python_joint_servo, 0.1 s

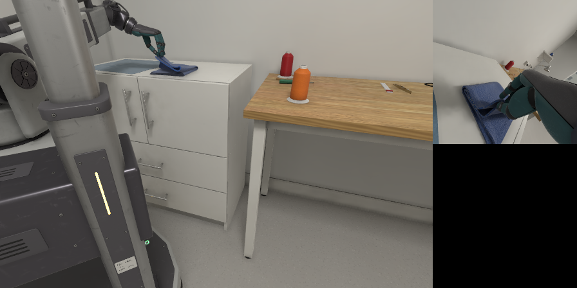R joints 30 101 99 -54 -85 71, 507 -453 879, -11 -31 -94, -24 -91 33, 3, tips 15 39 123, 21 61 122, 3 53 124, -13 48 120, -27 50 106. Torso joints 422. Camera -556 -218 1013, 79 -37 -49, -43 -90 -1
arm.servo_j([0.525, 1.763, 0.099, -0.944, -1.482, 1.243])
arm.gripper.move(0.003)
arm.move_thumb(0.015, 0.039, 0.123)
arm.move_index(0.021, 0.061, 0.122)
arm.move_middle(0.003, 0.053, 0.124)
arm.move_ring(-0.013, 0.048, 0.120)
arm.move_little(-0.027, 0.050, 0.106)
torso.move(0.422)

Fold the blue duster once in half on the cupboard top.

arm.servo_j([0.564, 1.796, 0.117, -0.847, -1.405, 1.106])
arm.gripper.move(0.000)
arm.move_thumb(0.015, 0.043, 0.122)
arm.move_index(0.021, 0.058, 0.122)
arm.move_middle(0.004, 0.048, 0.123)
arm.move_ring(-0.013, 0.049, 0.120)
